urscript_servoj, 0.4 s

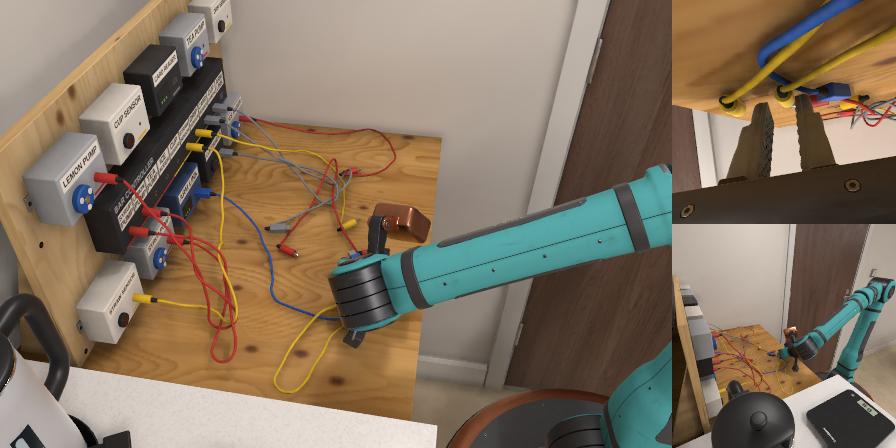R joints 17 -17 135 -55 77 115, 358 -275 23, -28 -75 -60, 93 -36 0, 19. Camera 555 428 738, -13 -75 -65, -98 18 -1
servoj([0.2922, -0.2997, 2.3514, -0.9594, 1.3409, 2.0030])
rq_move(211)

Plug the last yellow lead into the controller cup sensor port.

servoj([0.2926, -0.3007, 2.3646, -0.9609, 1.3405, 2.0165])
